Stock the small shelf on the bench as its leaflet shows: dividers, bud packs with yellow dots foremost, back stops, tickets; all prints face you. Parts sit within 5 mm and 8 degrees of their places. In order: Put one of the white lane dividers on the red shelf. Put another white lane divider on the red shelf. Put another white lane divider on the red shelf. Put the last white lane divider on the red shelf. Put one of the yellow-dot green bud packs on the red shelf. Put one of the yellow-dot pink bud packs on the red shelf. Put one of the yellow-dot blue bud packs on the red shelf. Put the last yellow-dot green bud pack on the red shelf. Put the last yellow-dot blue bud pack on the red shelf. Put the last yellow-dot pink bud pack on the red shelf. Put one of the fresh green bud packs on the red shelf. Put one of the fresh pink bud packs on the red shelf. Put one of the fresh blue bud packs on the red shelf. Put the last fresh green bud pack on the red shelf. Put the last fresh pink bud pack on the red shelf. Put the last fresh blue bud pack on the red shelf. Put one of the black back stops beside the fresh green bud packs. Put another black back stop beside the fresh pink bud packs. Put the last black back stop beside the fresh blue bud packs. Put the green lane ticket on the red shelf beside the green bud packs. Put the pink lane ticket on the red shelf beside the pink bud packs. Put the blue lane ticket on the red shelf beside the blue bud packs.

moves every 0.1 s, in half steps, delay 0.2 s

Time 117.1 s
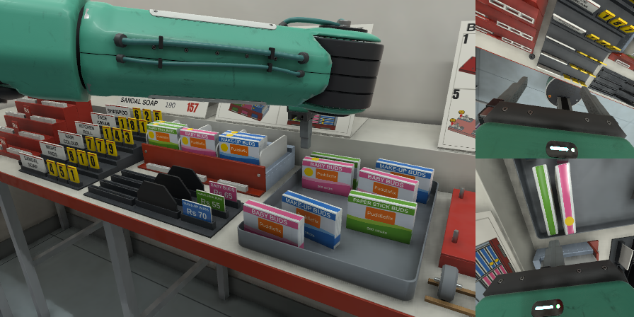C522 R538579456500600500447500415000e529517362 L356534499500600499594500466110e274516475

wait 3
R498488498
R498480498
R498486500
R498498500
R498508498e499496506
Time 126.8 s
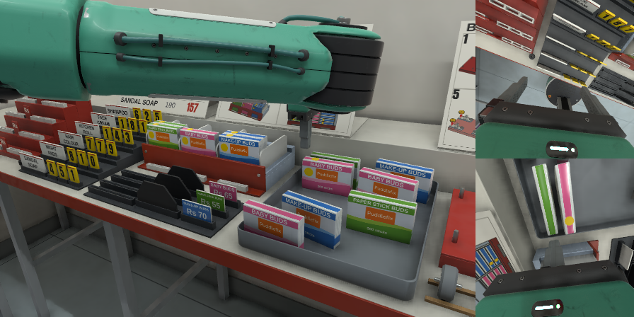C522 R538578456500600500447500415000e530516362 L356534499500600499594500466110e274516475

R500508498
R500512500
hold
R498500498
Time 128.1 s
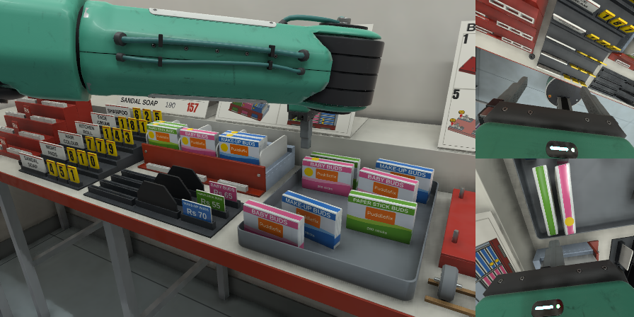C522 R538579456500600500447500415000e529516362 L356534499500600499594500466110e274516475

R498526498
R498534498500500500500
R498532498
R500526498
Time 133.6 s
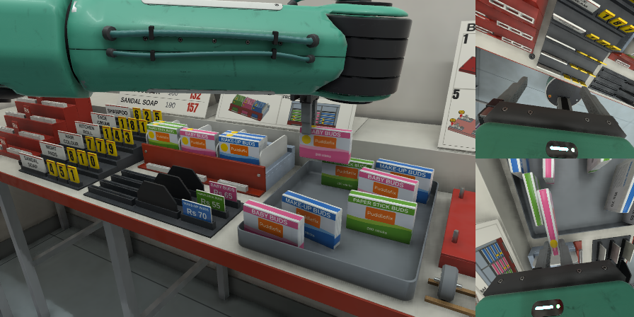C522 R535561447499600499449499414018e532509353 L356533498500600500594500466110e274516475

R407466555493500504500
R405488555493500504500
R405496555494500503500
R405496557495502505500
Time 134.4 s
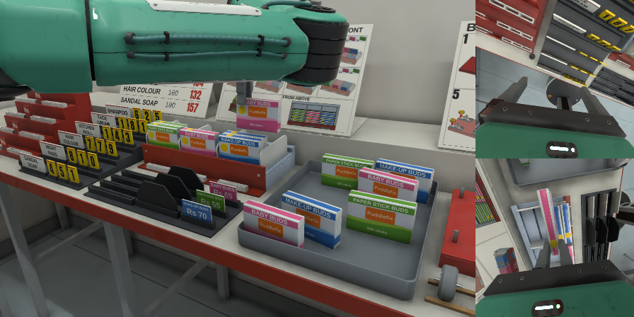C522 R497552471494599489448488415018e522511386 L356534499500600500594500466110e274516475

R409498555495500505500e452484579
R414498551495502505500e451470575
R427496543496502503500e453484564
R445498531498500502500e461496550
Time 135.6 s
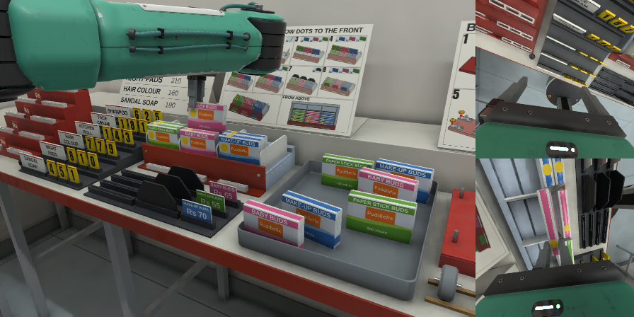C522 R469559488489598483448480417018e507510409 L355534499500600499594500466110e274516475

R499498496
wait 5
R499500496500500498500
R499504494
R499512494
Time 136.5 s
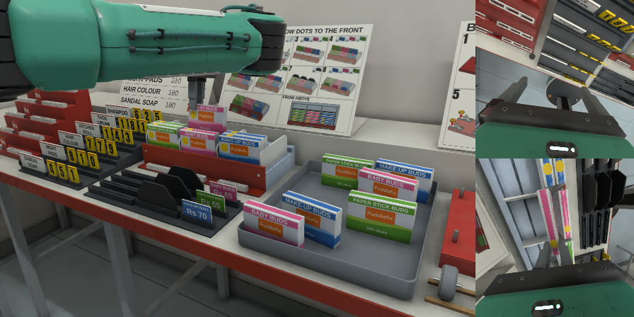C522 R469559488490598483448480417018e507511409 L355534499500600499594500466110e274516475

R501522496
R499536496
R499544494
R497540494
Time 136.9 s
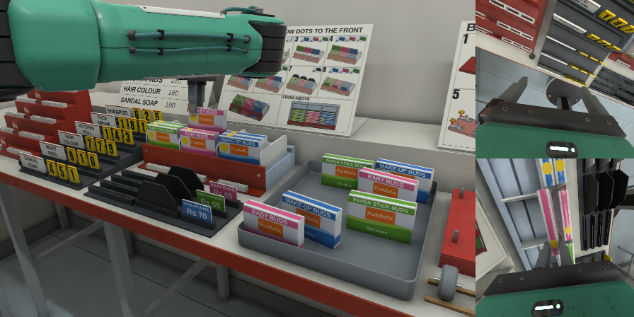C522 R469563488490598483448480417018e507513409 L355534499500600499594500466110e274516475

R499534494
R497524494
R497516494
R497510494
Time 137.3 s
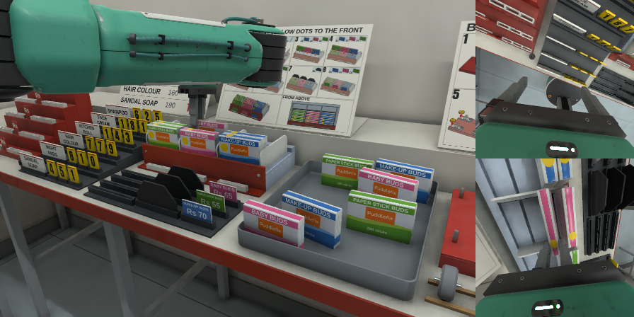C522 R468572487490598483448480417018e507517408 L355534499500600499594500466110e274516475

R499508496
hold
hold
R500502498
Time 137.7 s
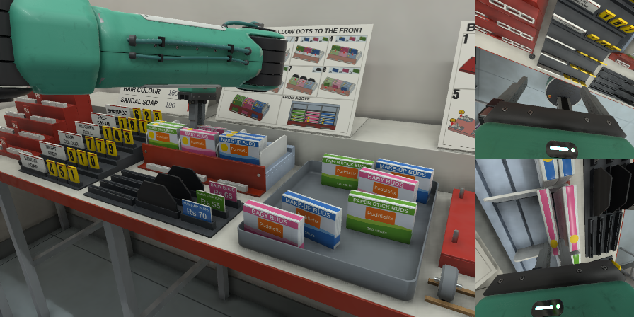C522 R468574486490598483448480417018e507517408 L355534499500600500594500466110e274516475

hold
R500498498
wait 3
R500498498500500500515
R500498498500500500509
hold
hold
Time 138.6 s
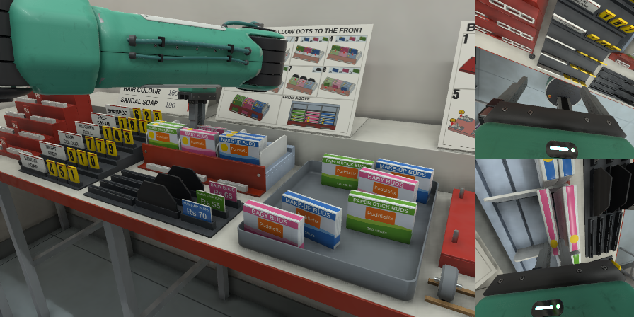C522 R468574486490598483448480417027e507517408 L355534499500600499594500466110e274516475

hold
R502488500
R504476501
R510470498
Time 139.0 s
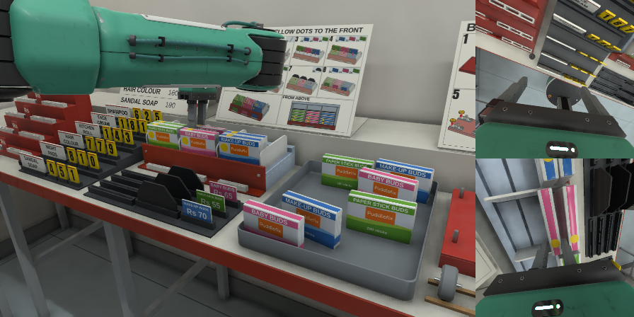C522 R468574486490598483448480417027e507517408 L355534499500600499594500466110e274516475

R518472490
R542482477502500498500
R566492465504500497500
R587498454506500497500
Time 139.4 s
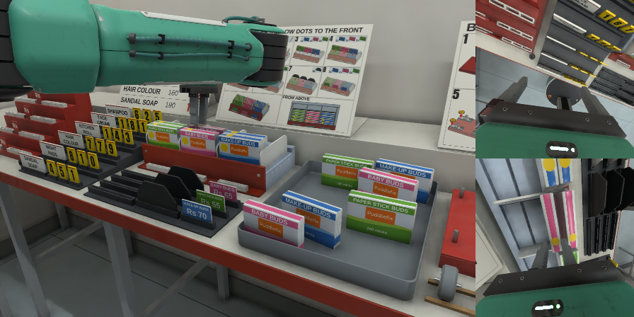C522 R471568486490598483448480417027e509515406 L355534499500600499594500466110e274516475

R594498451506500497500
R596498451506500497500
R596498451506500497500
R596498449506500497500
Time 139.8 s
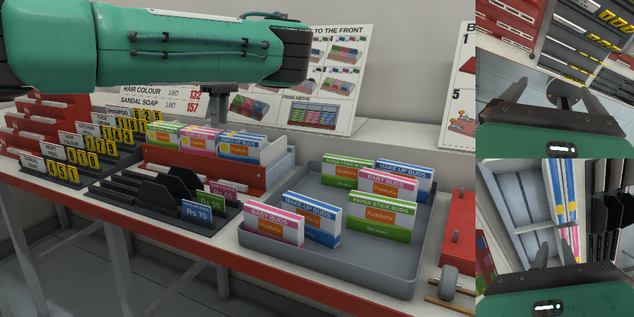C522 R489568477493599486447485416027e519514392 L355534499500600499594500466110e274516475

R596498449506500497500
R596498451506500497500
R594498451506500497500
R596498449505500495500
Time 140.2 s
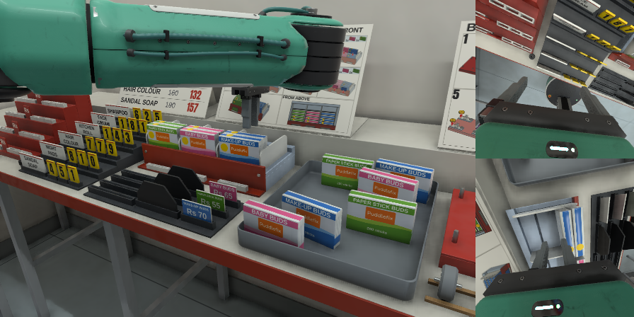C522 R510568467495599491447489416027e526512377 L355534499500600499594500466110e274516475

R596498449505500495500
R594496451506500497500
R596496451506502497500
R594498451506502497500
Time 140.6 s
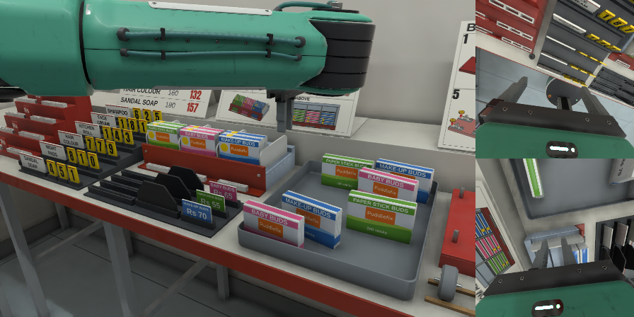C522 R531568456497600494447494415027e530511364 L356534499500600499594500466110e274516475

R590498452503500495500e506490468
R579498458503500495500e505488475
R566496465504500497500
R548502474504500497500
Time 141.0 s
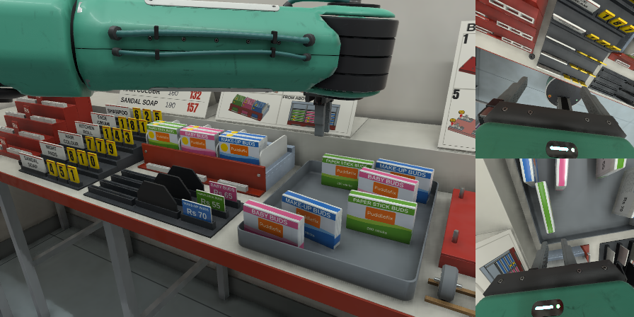C522 R551568446499600498447498415027e531509355 L356533499500600500594500466110e274516475

R528510484
R513532491
R503550495
R498548500
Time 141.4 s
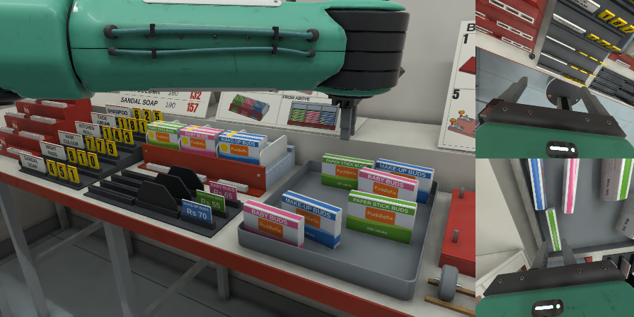C522 R560570442500600500447500415027e532510352 L356533499500600500594500466110e274517475

R498530498
R498512498
hold
R496498499
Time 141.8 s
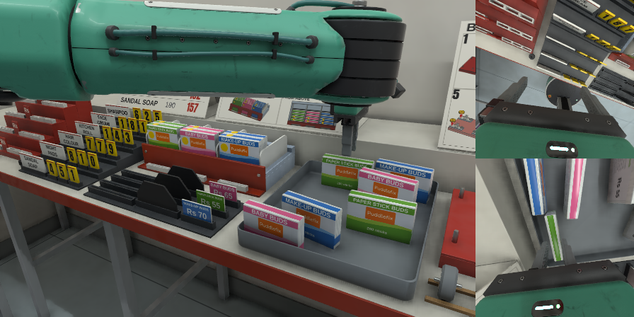C522 R561579442500600499447500415027e531512353 L356534499500600499594500466110e274517475

hold
hold
hold
R498496498500500500511
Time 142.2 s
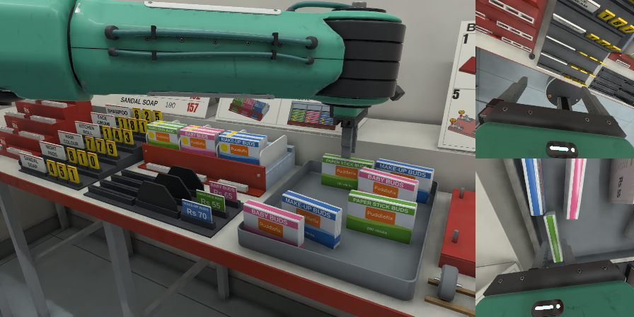C522 R560579442500600500447500415027e531512353 L356534499500600499594500466110e274517475

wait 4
R498498498
hold
hold
R500502498
R500508498
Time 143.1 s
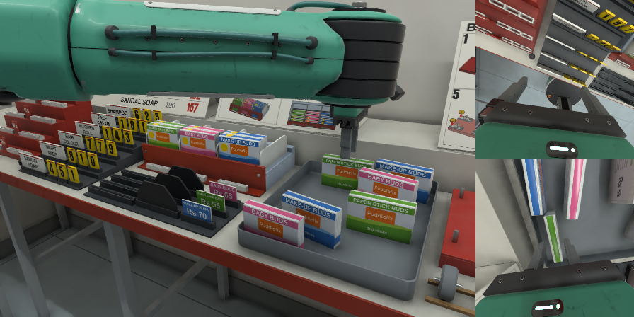C522 R560579442500600500447500415038e531512353 L356534499500600500594500466110e274517475

R498518498502500500500
R498522500
R498524498
R498520498
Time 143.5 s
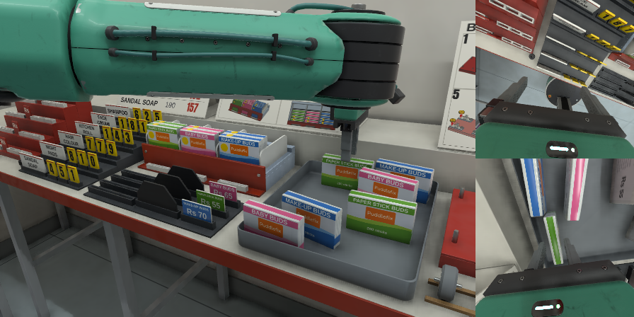C522 R561583442500600500447500415038e531513353 L356534499500600500594500466110e274517475

R498510498
hold
hold
hold
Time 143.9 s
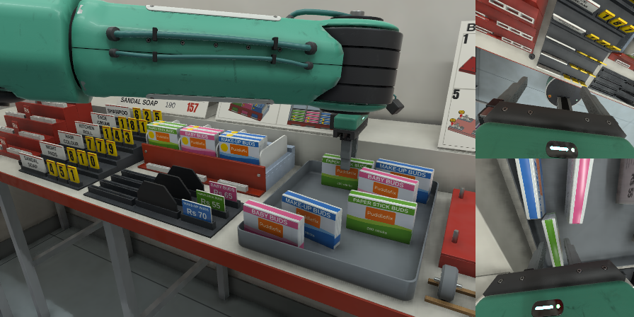C522 R561586442500600500447500415038e531514353 L356534499500600500594500466110e274517475

hold
hold
R496496501
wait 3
R498498498500500500477
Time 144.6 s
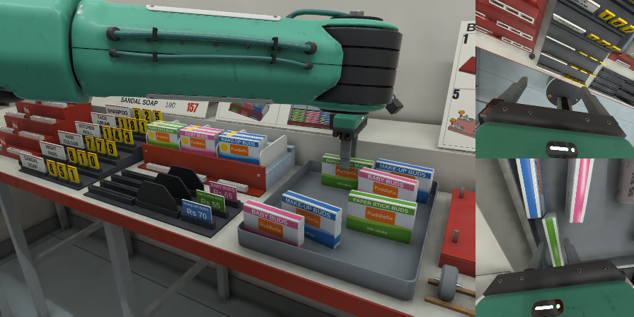C522 R561586442500600500447500415038e531514354 L356534499500600500594500466110e274517475

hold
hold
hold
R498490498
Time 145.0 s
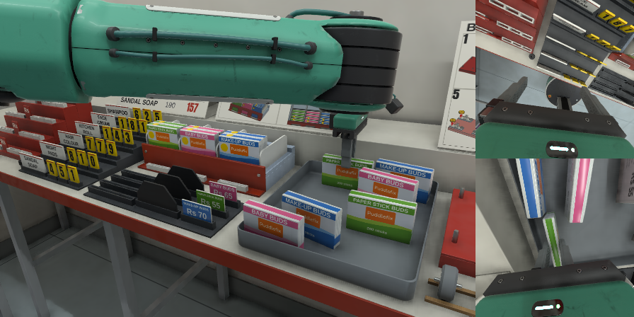C522 R561586442500600500447500415019e531514354 L356534499500600500594500466110e274517475

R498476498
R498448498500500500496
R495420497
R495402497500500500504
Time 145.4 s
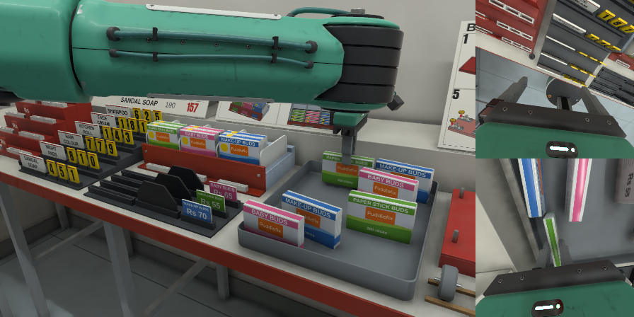C522 R561581442500600500447500415019e531513353 L356534499500600499594500466110e274517475

R496396499500502500504
R485404505
R467416517498500500500
R443440532496498501500
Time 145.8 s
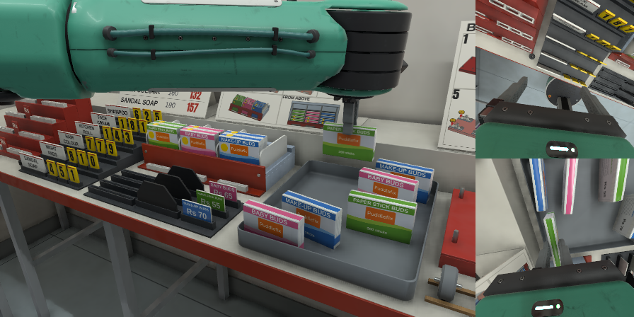C522 R559561442500600500446500416018e532508352 L356533498500600500594500466110e274517475

R421470546496500503500e494488544
R406490553494500503500e491496557
R401496556494500503500e488502563
R401498556496500503500
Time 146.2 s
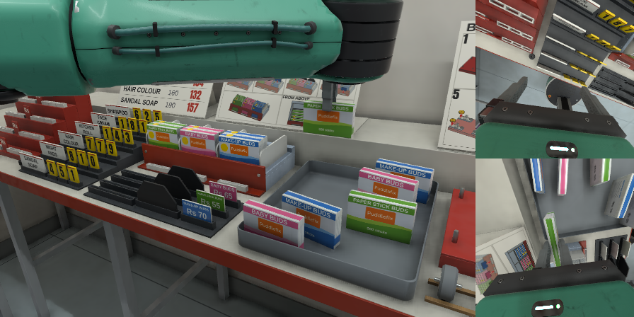C522 R545553451499600497446497416018e531505360 L356533499500600499594500466110e274516475

R403498556496500503500
R401496556497500505500
R401498556497498505500
R401498556496498503500
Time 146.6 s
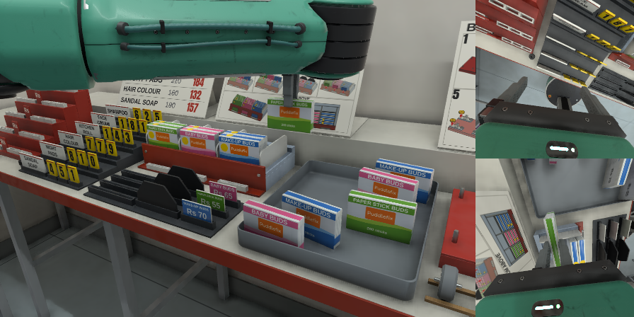C522 R524553463497600494446493416018e528507373 L356534499500600500594500466110e274516474

R403498556494500503500
R401498556
R401498556496500503500
R403496554496500503500
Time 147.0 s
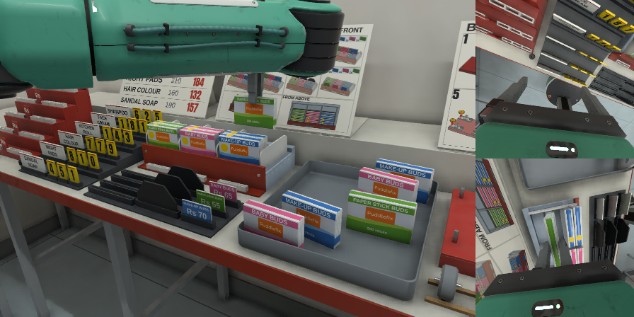C522 R504553476495599491447490416018e521508388 L355534499500600499594500466110e274516474

R403496554497500505500e452496577
R403498556497500505500
R403496558496500503500
R405498555496500503500
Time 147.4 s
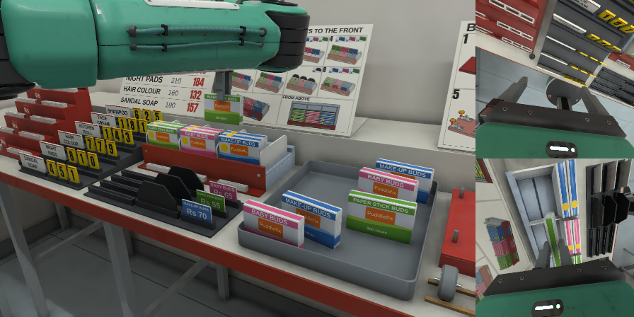C522 R483553488492599488447486416018e511507404 L355534499500600499594500466110e274516475

R404498553496500503500
R410498550496500503500
R421496544496498503500
R441498532
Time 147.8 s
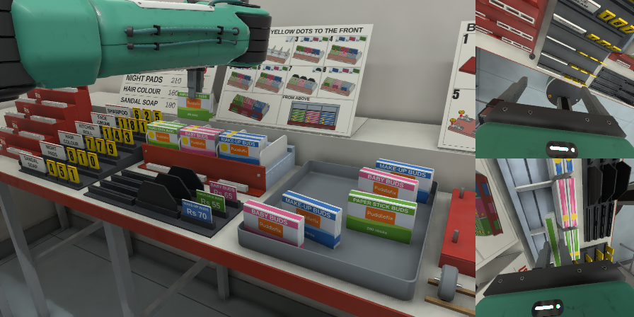C522 R463553500490598484447482417018e497507419 L355534499500600499594500466110e274516475

R463498519
R481504508
R494512501
R498522498
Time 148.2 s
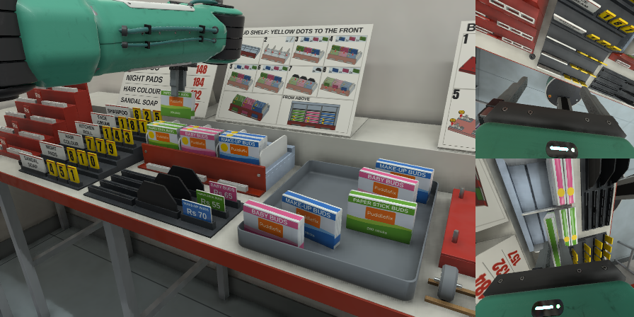C522 R454554505490598484448481417018e489507425 L355534499500600499594500466110e274516475

R500524498
R502518498
R501508496
hold
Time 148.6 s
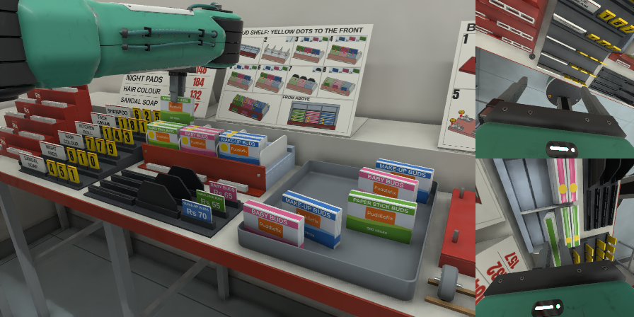C522 R453558506490598484448481417018e489509425 L355534499500600499594500466110e274516474

hold
R500498498498502500500
hold
R500498498500500500500
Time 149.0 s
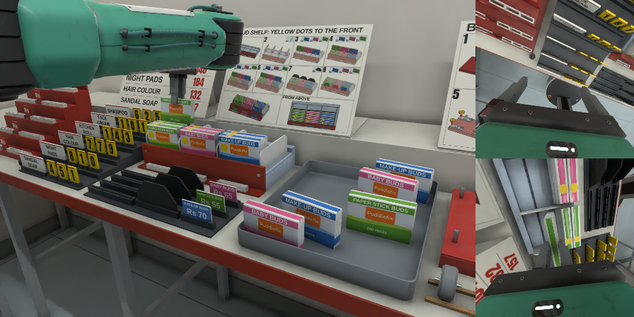C522 R453559505490598483448480417018e489509425 L355534499500600499594500466110e274516474

hold
hold
hold
hold
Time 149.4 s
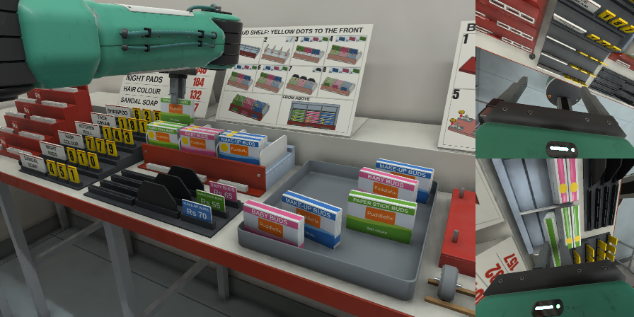C522 R453559505490598483448480417018e489509425 L355534499500600499594500466110e274516475

hold
R501498496
hold
R503500493
R502504491
R503512493
R501522496
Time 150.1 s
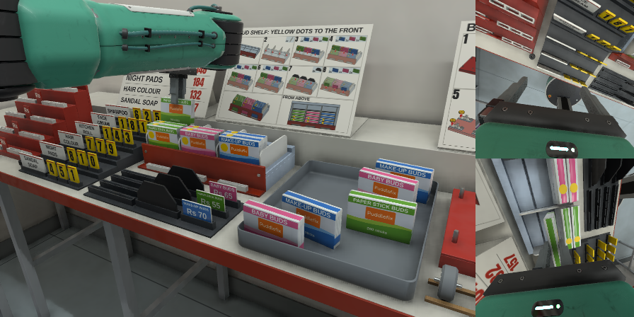C522 R454559505490598483448480417018e489510425 L355534499500600499594500466110e274516475

R499536496
R499544494
R499542494
R499534494
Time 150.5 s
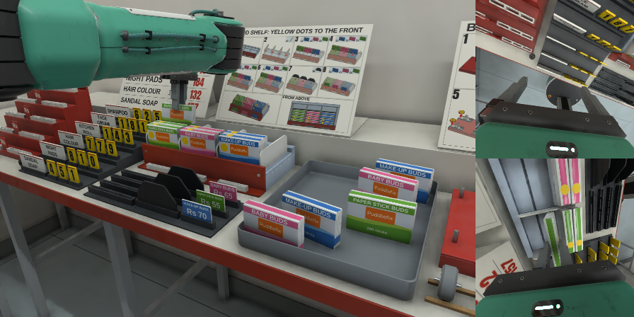C522 R454565504490598483448480417018e489513424 L355534499500600499594500466110e274516475

R497522494
R498516492
R499510494
R501508496
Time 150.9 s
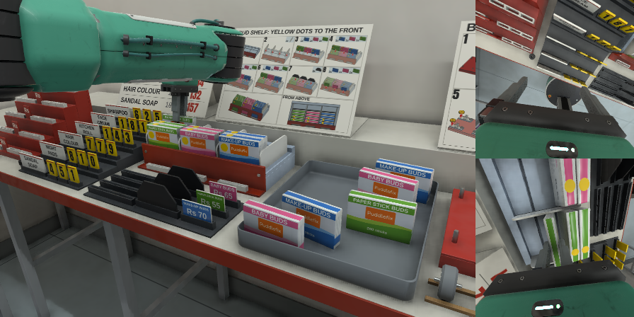C522 R453572504490598483448480417018e490516424 L355534499500600499594500466110e274516475

hold
hold
hold
hold
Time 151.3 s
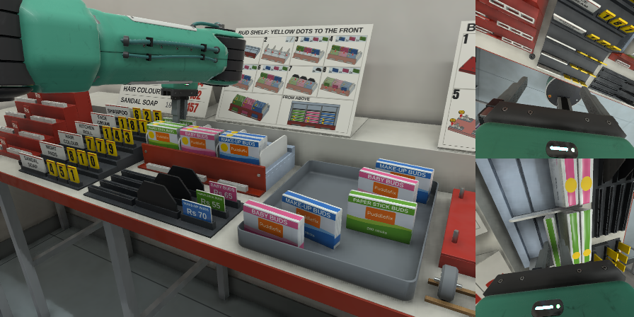C522 R453574503490598483448480417018e490517424 L355534499500600499594500466110e274516475

hold
R503498495
hold
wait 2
R500498498500500500514
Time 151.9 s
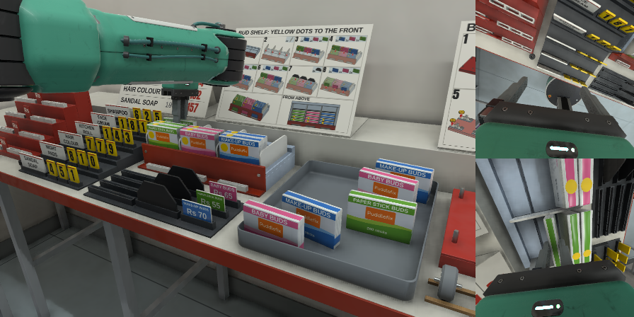C522 R454574503489598483448480417018e490517423 L355534499500600499594500466110e274516475

R500498498500500500509
hold
hold
R502490498
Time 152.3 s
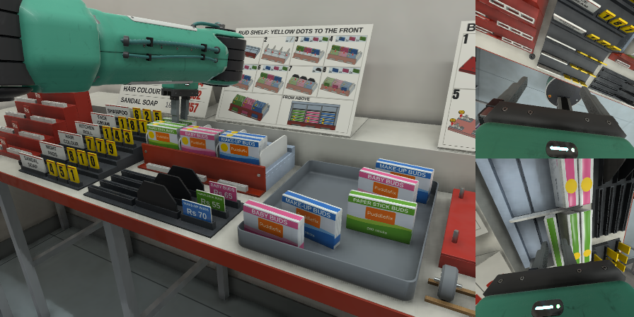C522 R453574503489598483448480417027e490517423 L355534499500600499594500466110e274516475

R504474501
R509464492
R513462475
R525472448502502500500
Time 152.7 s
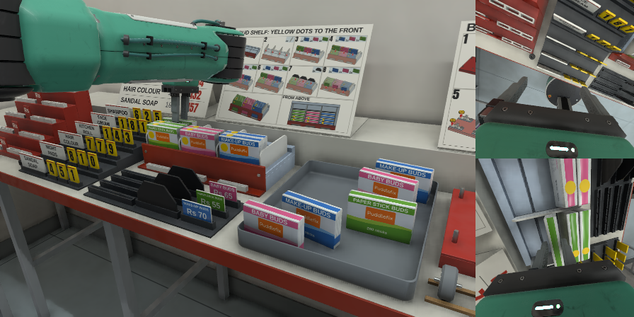C522 R454570503490598483448480417027e491515423 L355534499500600499594500466110e274516475

R538484423504502499500
R547496407504502497500
R550500401504502497500
R547500397504502497500
